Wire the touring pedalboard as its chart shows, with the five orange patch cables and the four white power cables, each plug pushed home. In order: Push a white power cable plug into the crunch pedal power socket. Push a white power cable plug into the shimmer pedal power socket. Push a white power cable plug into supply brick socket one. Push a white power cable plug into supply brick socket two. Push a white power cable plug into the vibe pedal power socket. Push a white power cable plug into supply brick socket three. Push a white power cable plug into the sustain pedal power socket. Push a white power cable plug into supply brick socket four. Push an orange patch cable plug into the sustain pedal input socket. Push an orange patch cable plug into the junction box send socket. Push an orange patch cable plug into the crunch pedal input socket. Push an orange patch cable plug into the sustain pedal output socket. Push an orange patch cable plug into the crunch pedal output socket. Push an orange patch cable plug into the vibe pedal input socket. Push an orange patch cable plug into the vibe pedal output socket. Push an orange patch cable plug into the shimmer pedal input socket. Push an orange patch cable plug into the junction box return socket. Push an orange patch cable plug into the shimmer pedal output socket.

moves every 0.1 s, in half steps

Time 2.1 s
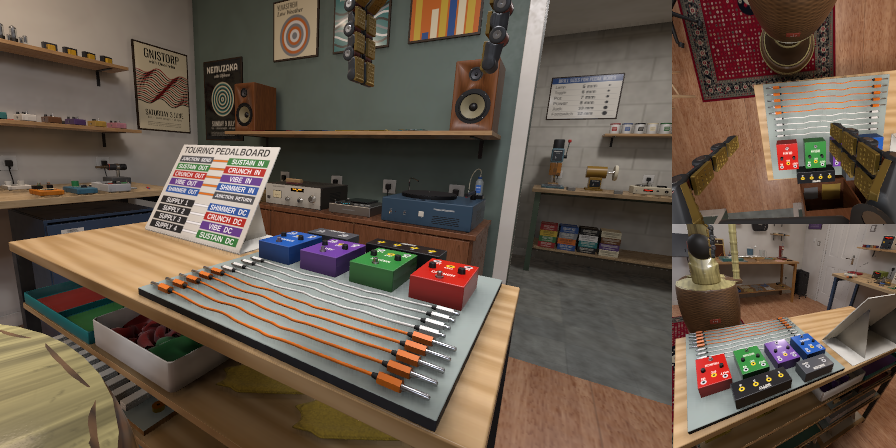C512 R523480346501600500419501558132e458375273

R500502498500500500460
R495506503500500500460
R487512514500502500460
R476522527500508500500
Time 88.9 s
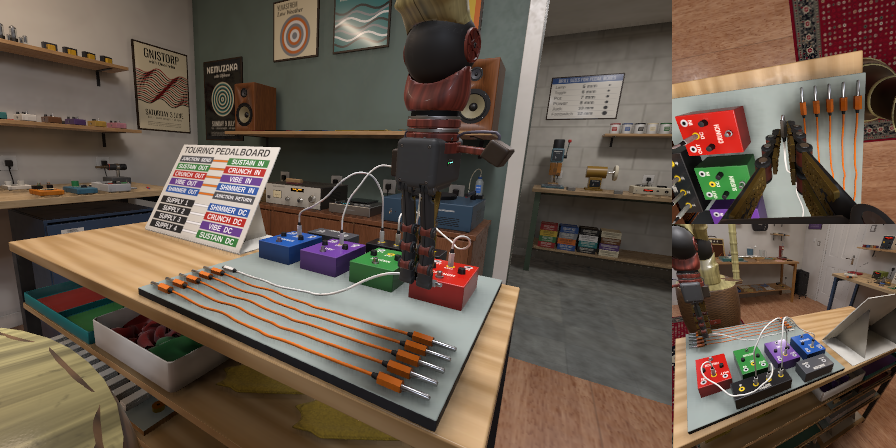C512 R532538362503599512436511424009e485389304

R459472558538536503500
R461482557536534505500
R464486553535532508500
R470486551533530508500
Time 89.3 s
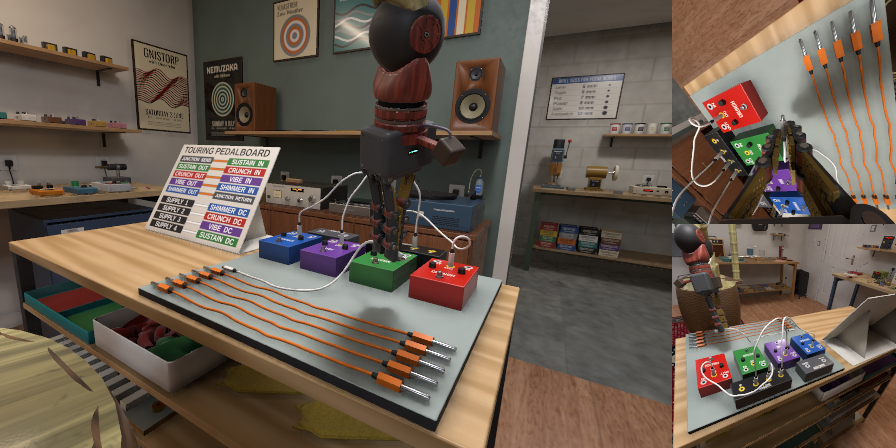C512 R524533374506593536418526448009e479386300

R474488550533528508500
R480490551534526510500
R490494556537528515500
R502496565540530519500
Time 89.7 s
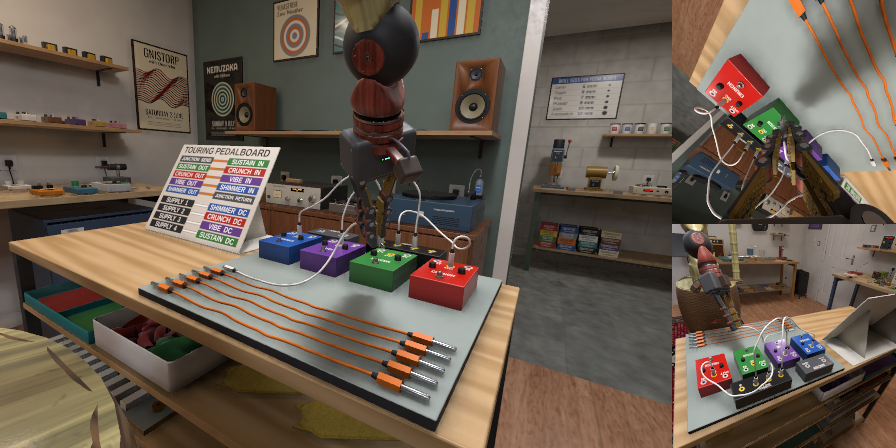C512 R520531384509584553409529470009e474391297

R522500569542530520500
R538502567542528520500
R545504561543526522500
R546508558543524524500
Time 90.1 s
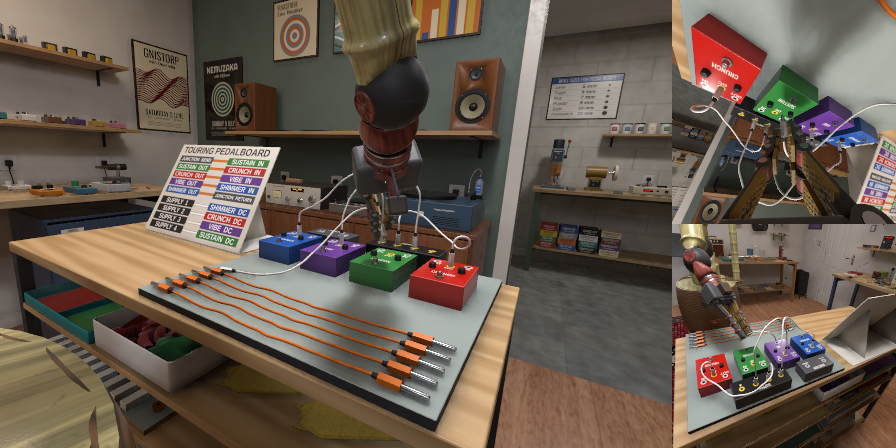C512 R525531400511565575401516500009e476405297

R540512558541522523500
R529516557534518520500
R518522547522510513500
R510528532510504506500
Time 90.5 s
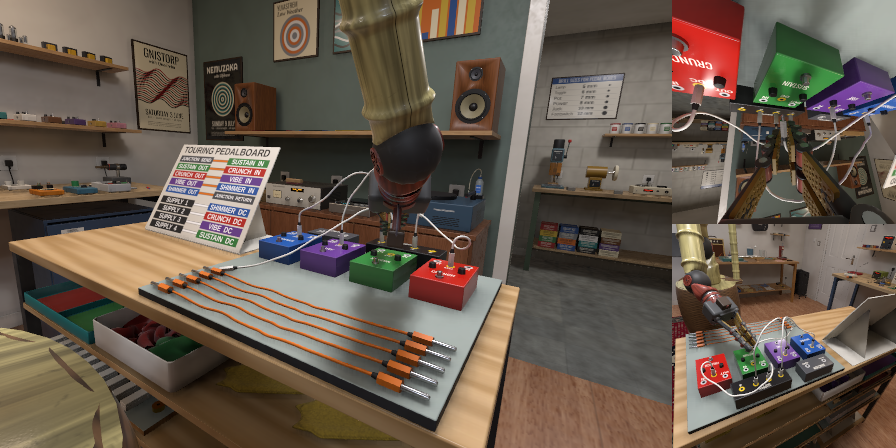C512 R532534413512548587401500514009e483417304

R504524517
R501516506
R500510500
hold
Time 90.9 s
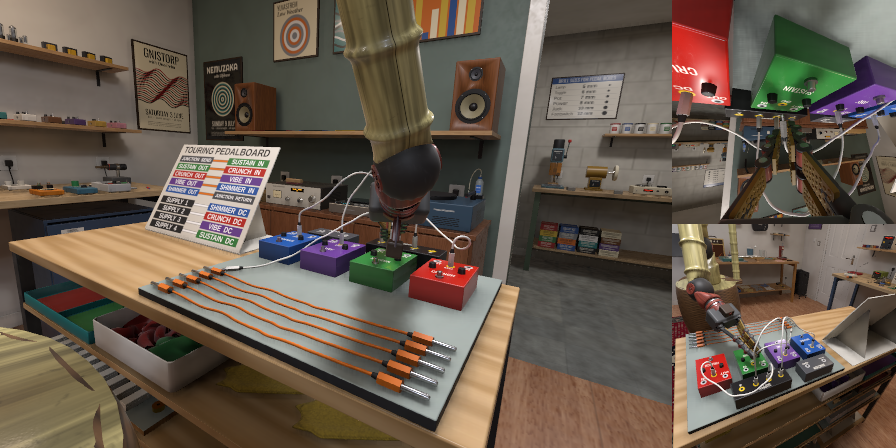C512 R533538415513547587401499515009e484421307

hold
hold
R500502498
hold
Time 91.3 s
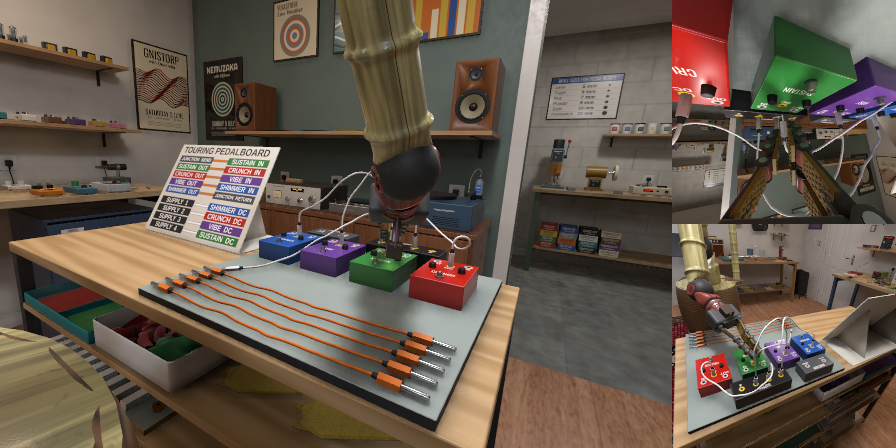C512 R533538416513547587401499515009e485421307

hold
hold
hold
hold
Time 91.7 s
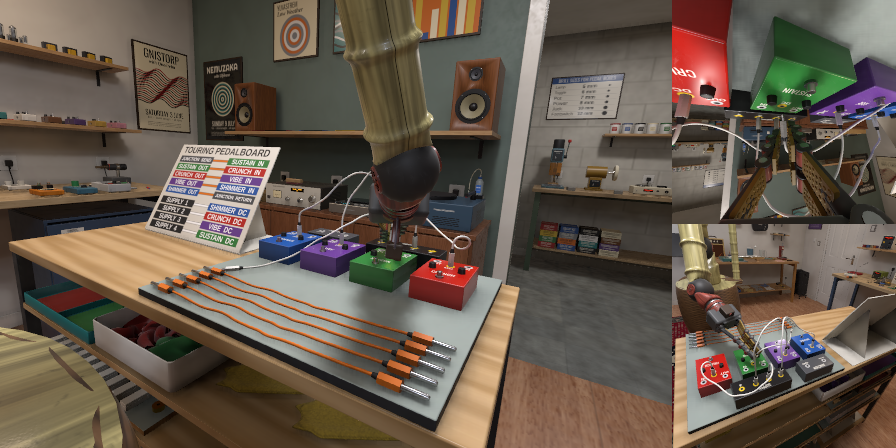C512 R532538416513547587401499515009e484421307

hold
hold
hold
hold
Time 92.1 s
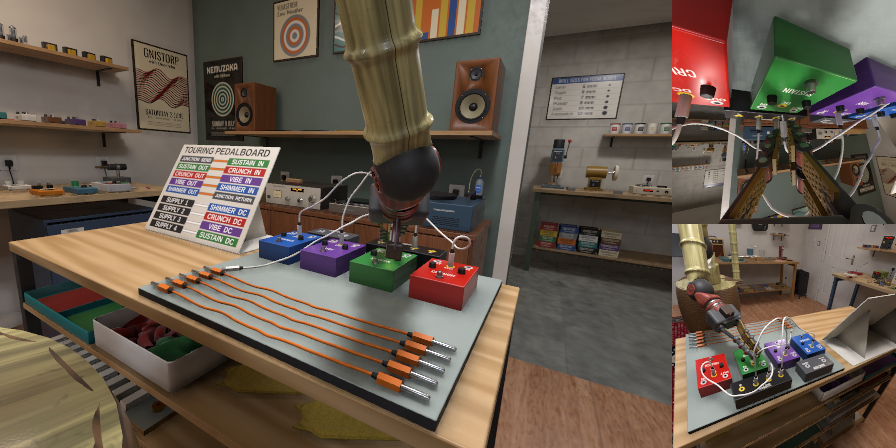C512 R532538416513547587401499515009e485421307

R500506500
R500512502
R500514500
R500514498
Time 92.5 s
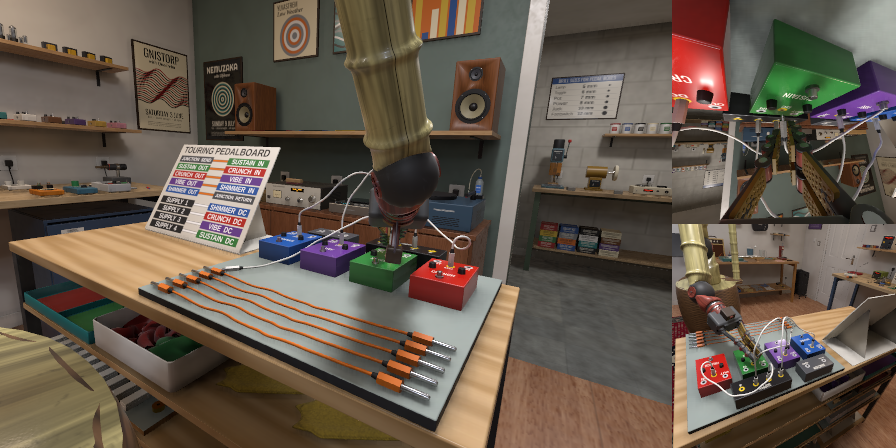C512 R533540416512547587401499514009e485423308

R501512496
R501512496
R499510496
R499510496
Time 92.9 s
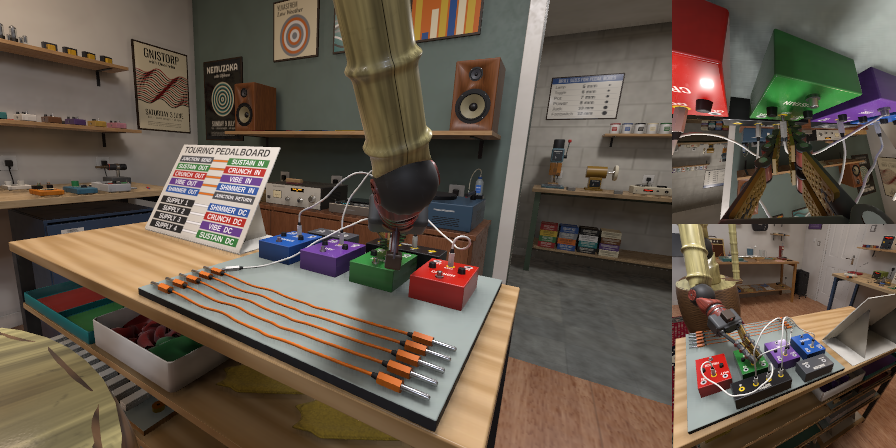C512 R533542416513547588401499515009e486424309

R499508494
R497510488
R498508484
R496508478
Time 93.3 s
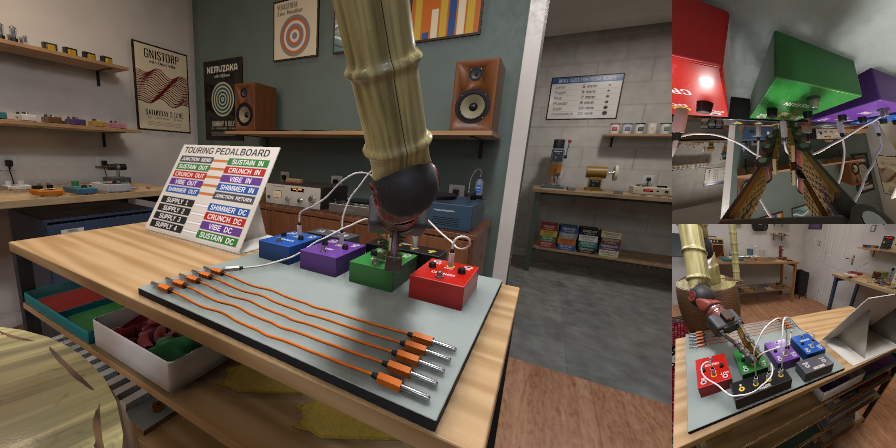C512 R533542416513545588401500514009e486425309

R495508474
R496510476
R497510480
hold
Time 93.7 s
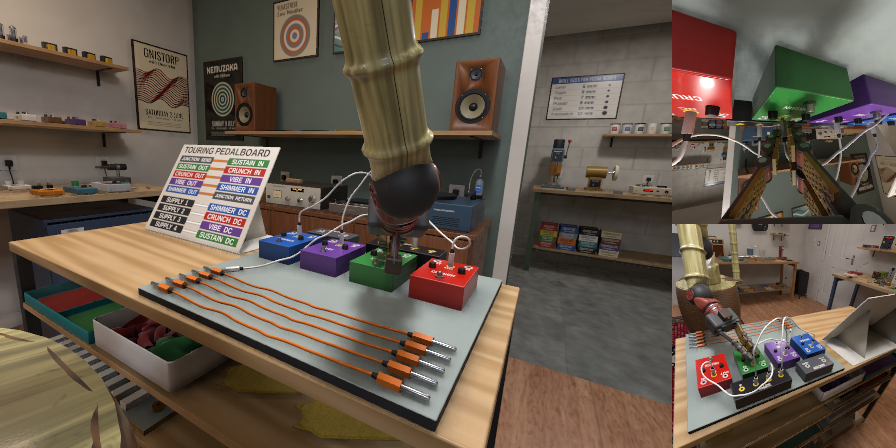C512 R532542412513546588401499515010e485424307

R499510496
R500512500
R500516500
R500520498
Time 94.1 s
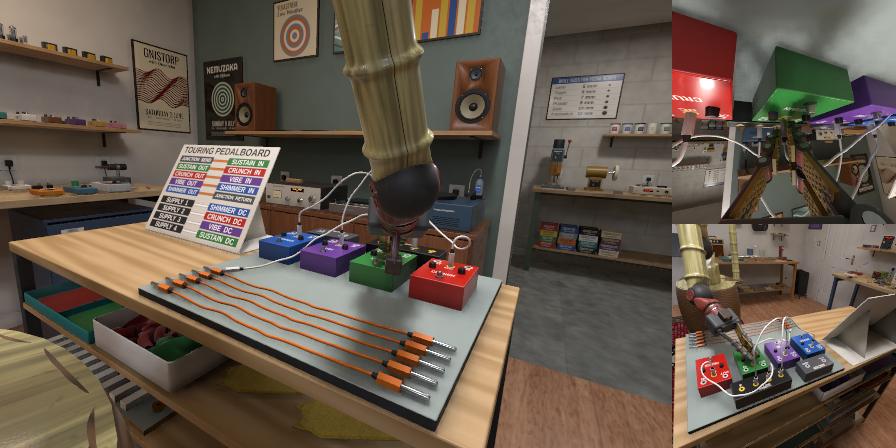C512 R532543413513546588401499514010e486424307

R499524496
R499524494
hold
hold
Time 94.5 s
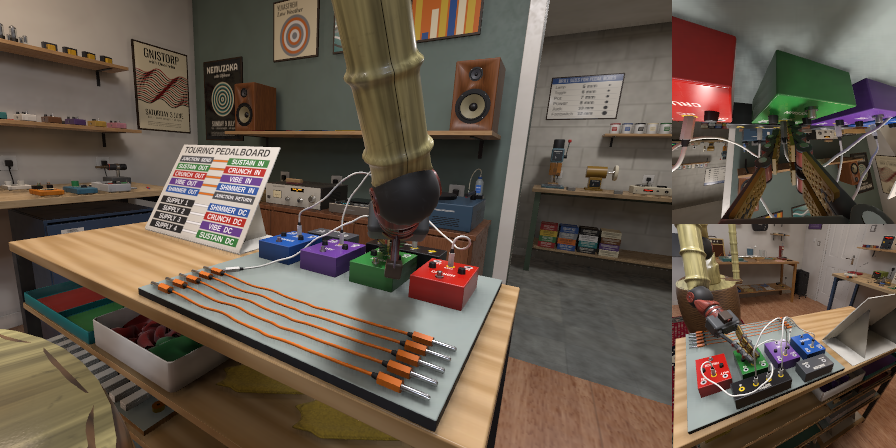C512 R532544413513545588401500514009e486426308

R497514495
R497506495
R497502495
R499498494
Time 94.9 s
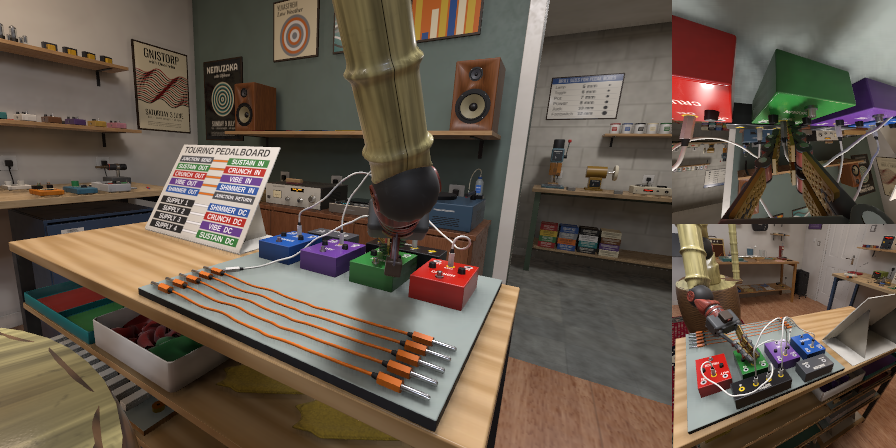C512 R532544413513546588401499515009e486425308

hold
hold
R499498494500500500514
R499498494500500500507
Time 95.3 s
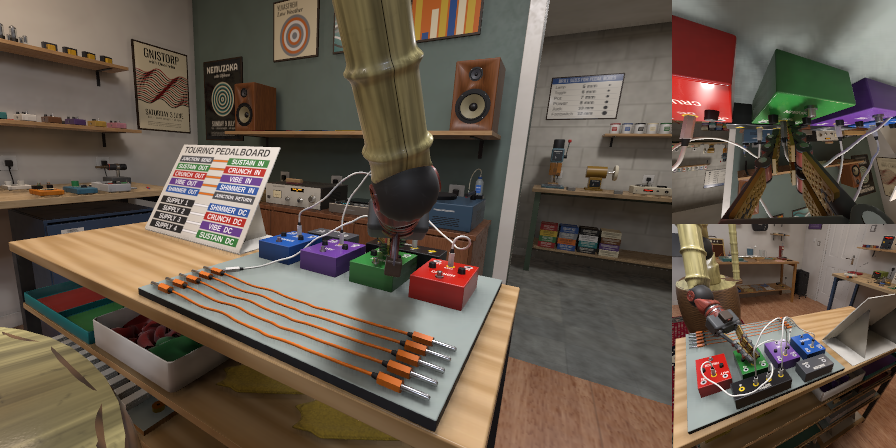C512 R532544413513547588401499515010e486424307

hold
hold
hold
hold
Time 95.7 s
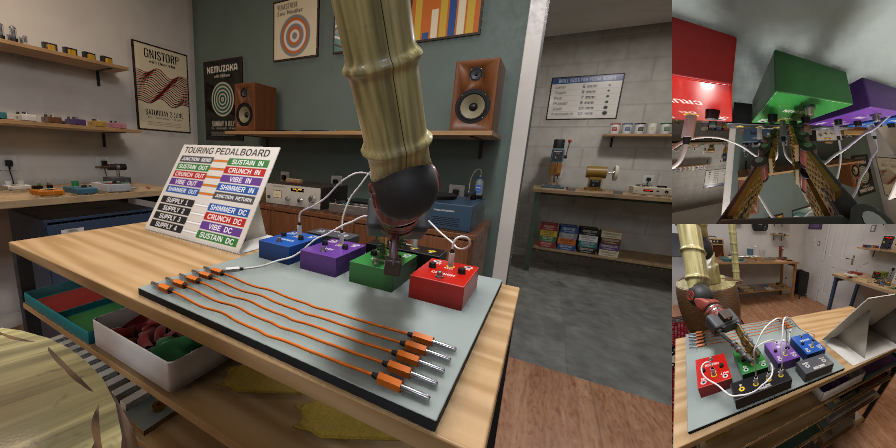C512 R532543412513547588401499515017e485424307

R500496492
R498488476
R495474458
R493464442
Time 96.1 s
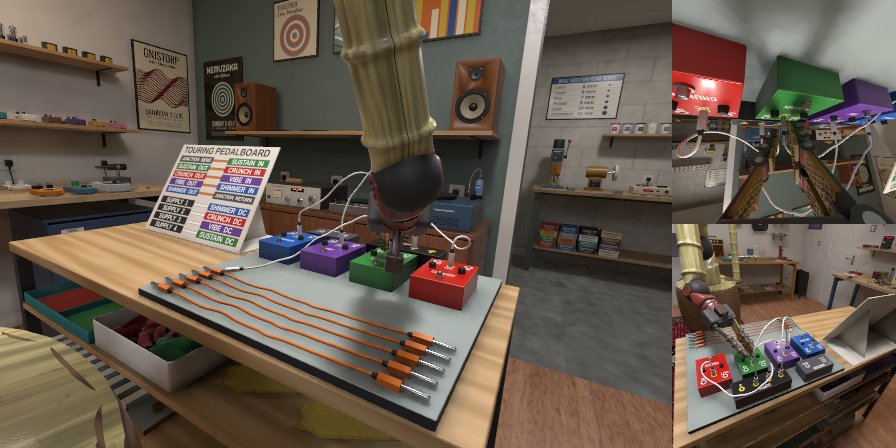C512 R531539406513547587401500515017e484421304

R481462443498500507506
R465470453492504518500
R453482471485508529500
R448494489479512538500e474456494
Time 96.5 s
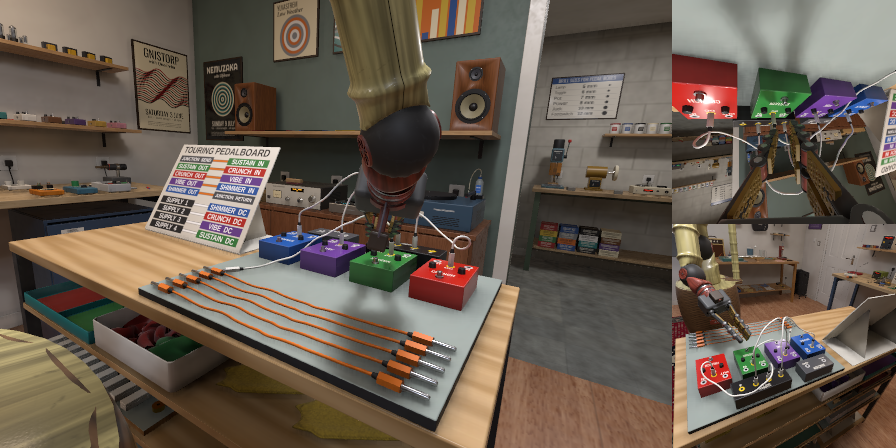C512 R523534398509555583403486520022e479411296

R445502504474514544500
R447504510472518544500
R447508510470520543500
R445508512467522540500
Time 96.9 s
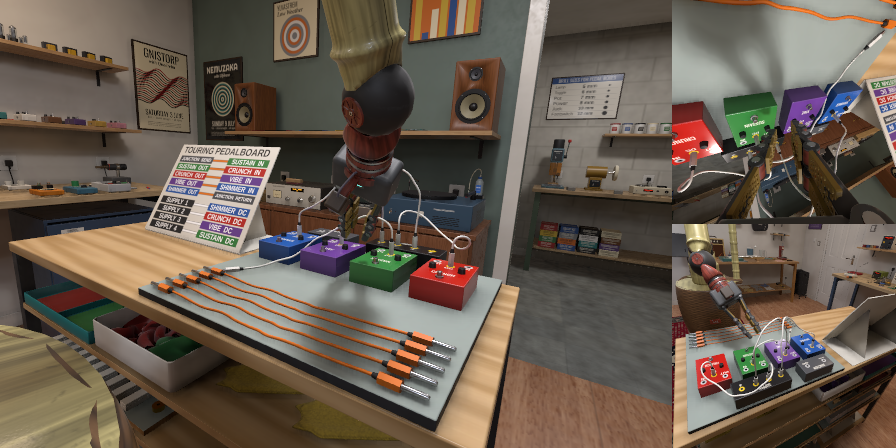C512 R512535399500572569415463538023e476402300

R447508512468524535500
R452506512471524530500
R455506510472524526500
R459506509474524521500
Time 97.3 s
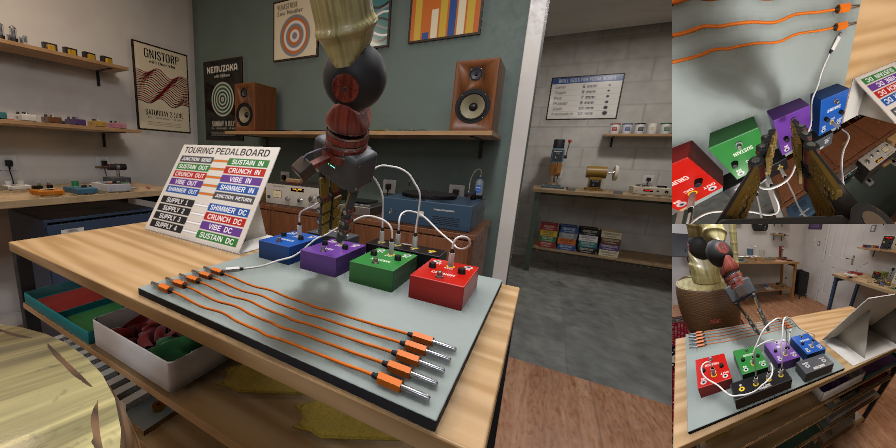C512 R503535402495584554431458558023e475394310

R463506508475522517500
R463506508477522516500
R463506508477524514500
R462508506476524512500
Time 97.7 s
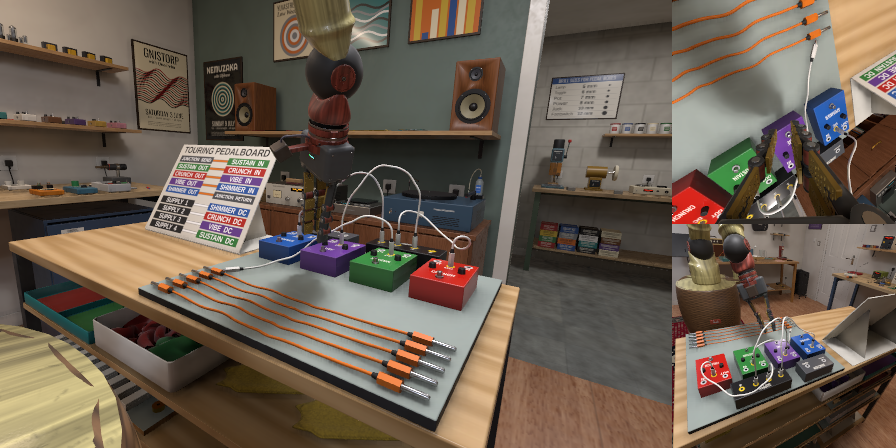C512 R493536404493592538449464578023e472391317

R464506505475526508500
R462508506473530507500
R457506509470532506500
R454506512470536504500
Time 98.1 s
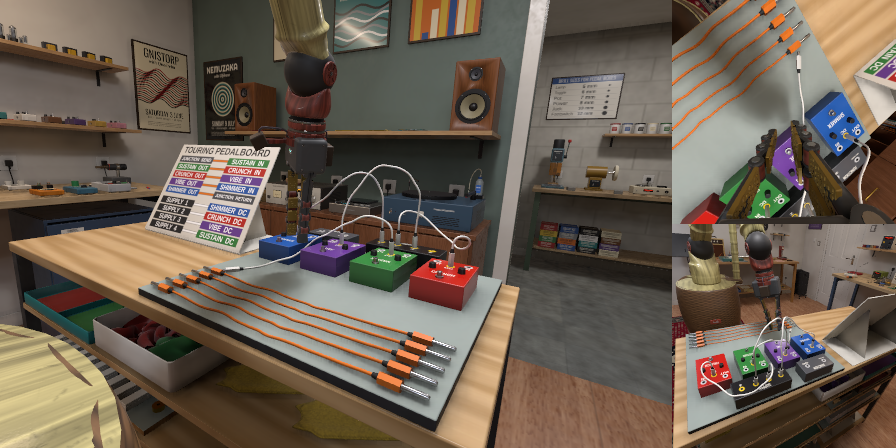C512 R484537406495598520469480593023e467393324

R450506513467540500500
R448504513470538497500
R450504513478530493500
R457504511486520495500
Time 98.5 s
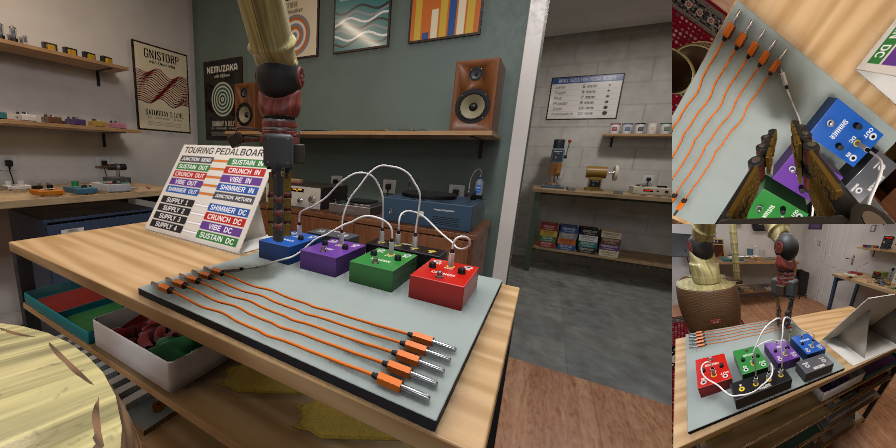C512 R473538410500600501493499600023e460398332

R469504506
R482502503
R491502498
hold
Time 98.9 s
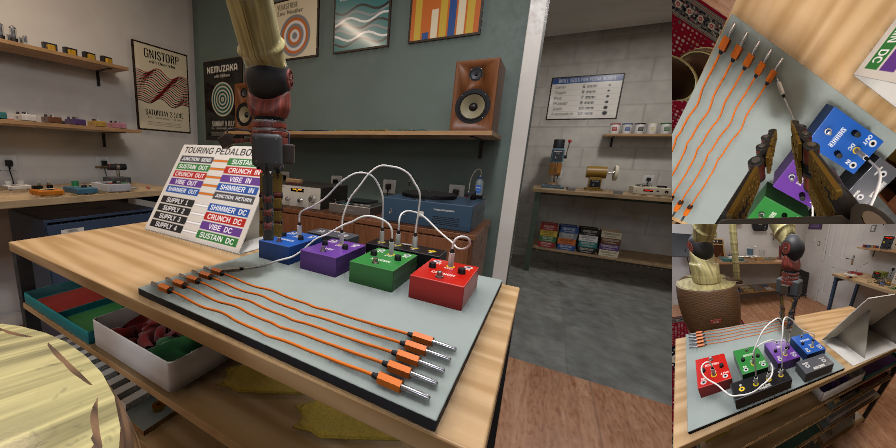C512 R469538411501600500495500600023e458400334

hold
hold
R487508497500496500500
R472518497500488500500
R455530495500478500500
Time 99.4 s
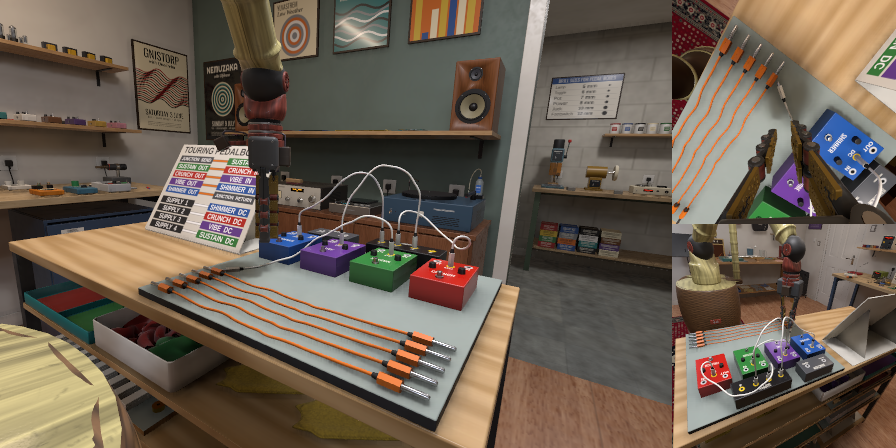C512 R467539411500600500492500600023e456400335

R447538495500472500500
R445544496500468500500
R451548496500468500500
R472548497502478501500
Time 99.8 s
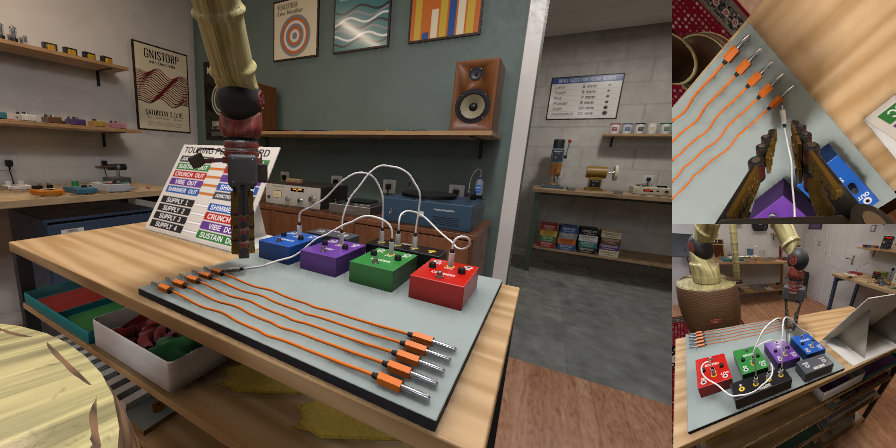C512 R455549411501600499469501595023e451404339

R491546496
R501534496500498502500
R501522496
R500508498
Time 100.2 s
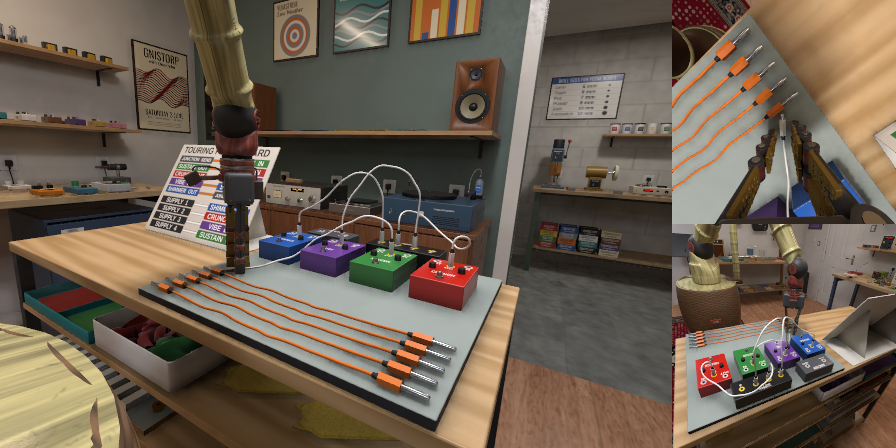C512 R454556410500600499465501594023e451408343

R500508498502500500490
R500508498500500500490
R500508498500500500490
hold
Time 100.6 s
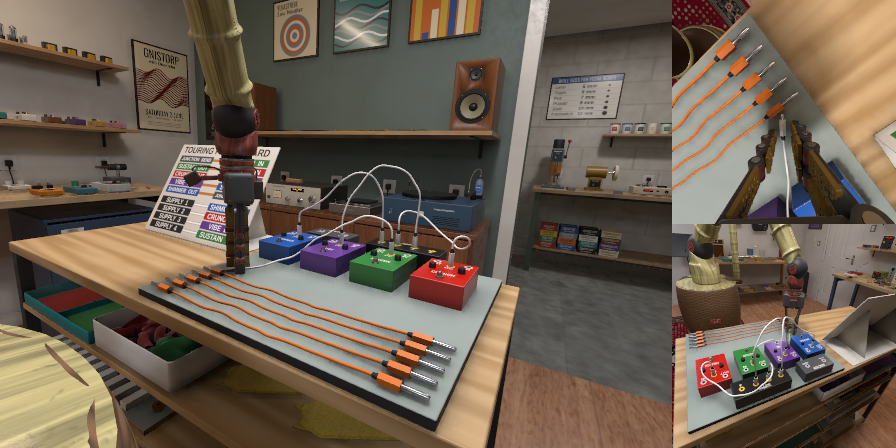C512 R454556410501600500465501594023e451408343

hold
R501508498500500500490
R501508498500500500485
hold
